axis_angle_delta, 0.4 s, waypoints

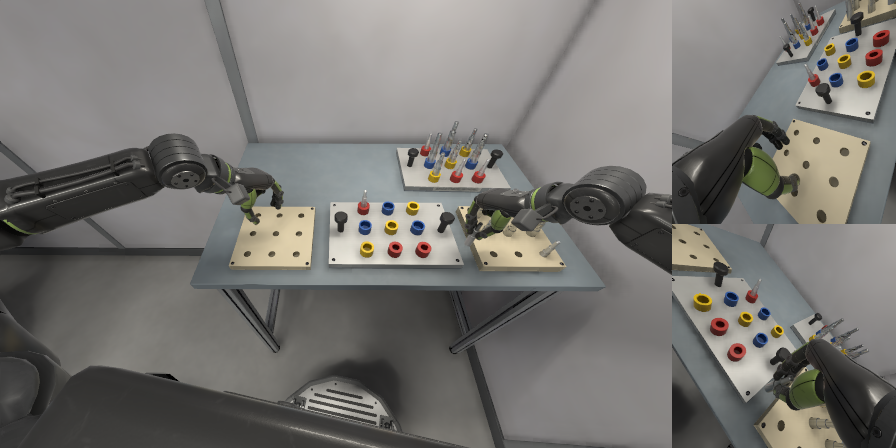R 486 -233 116, 0 0 -100, 83 56 0, 4, tips 15 36 125, 24 54 126, 6 55 125, -10 43 56, -22 42 51. L 448 244 127, 0 -1 -100, -90 43 -1, 46, tips 15 -16 124, 23 -78 126, 7 -77 125, -10 -41 66, -21 -39 59. Base. Camera 98 14 552, 62 12 -77, 18 -98 0

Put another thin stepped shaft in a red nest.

right position: -1.9 11.7 0.0; rotation: -0.03 -0.09 -1.00 2.9; gripper: 0.0; thumb: 0.0 0.9 -0.3; index: -0.1 -0.5 -0.2; middle: 0.0 -0.5 -0.2; ring: 0.0 0.0 0.0; little: 0.0 0.0 0.1
left position: 0.0 0.0 0.0; gripper: 4.6; thumb: 0.0 0.1 0.0; index: 0.0 -0.1 0.0; middle: 0.0 -0.1 0.0; ring: 0.0 0.0 0.0; little: 0.0 0.0 0.0
base: 0.0 0.0 0.0
